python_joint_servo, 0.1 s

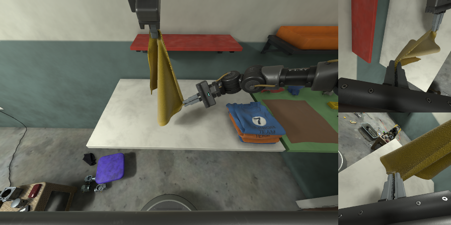R joints 103 38 -124 100 -5 33 -160, 536 -80 995, -8 87 -49, 51 46 73, 4. L joints 153 2 -119 93 -61 27 -90, 554 43 1278, 56 0 -83, -83 1 -56, 3. Torso joints 698. Base. Head 0 49. Camera 129 0 1392, 66 0 -75, 0 -100 0
right.servo_j([1.804, 0.671, -2.162, 1.754, -0.082, 0.580, -2.788])
right.gripper.move(0.004)
left.servo_j([2.666, 0.041, -2.069, 1.623, -1.068, 0.470, -1.577])
left.gripper.move(0.003)
torso.move(0.698)
base.move(0.000, 0.000, 0.000)
head.move(-0.002, 0.849)

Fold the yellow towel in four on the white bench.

right.servo_j([1.804, 0.670, -2.165, 1.752, -0.089, 0.578, -2.781])
right.gripper.move(0.001)
left.servo_j([2.670, 0.047, -2.067, 1.623, -1.069, 0.470, -1.577])
left.gripper.move(0.000)
